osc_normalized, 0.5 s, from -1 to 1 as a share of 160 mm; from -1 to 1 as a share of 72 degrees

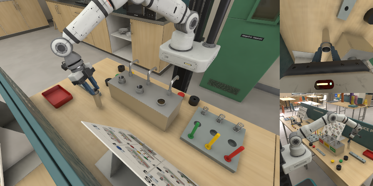R 695 -146 138, -12 34 -93, -94 -34 0, 31. Base. Camera 903 322 556, -55 -46 -70, -63 78 -2

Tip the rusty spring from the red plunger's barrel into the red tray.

[0.001, -0.003, -0.049, 0.015, 0.010, 0.000, 1.00, 0.000, 0.000, 0.000]
